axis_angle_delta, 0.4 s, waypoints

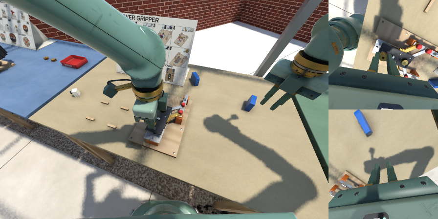R 423 -341 151, 0 0 -100, -76 -65 0, 19. L 387 31 119, -1 1 -100, 98 -18 -1, 21. Base. Camera 183 -2 431, 62 -1 -78, -2 -100 0

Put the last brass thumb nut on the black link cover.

right position: 0.0 0.0 0.0; rotation: 0.47 -0.88 0.08 0.1
left position: -0.2 -0.4 -1.4; rotation: -0.17 -0.08 0.98 3.8; gripper: 0.9
base: 0.0 0.0 0.0
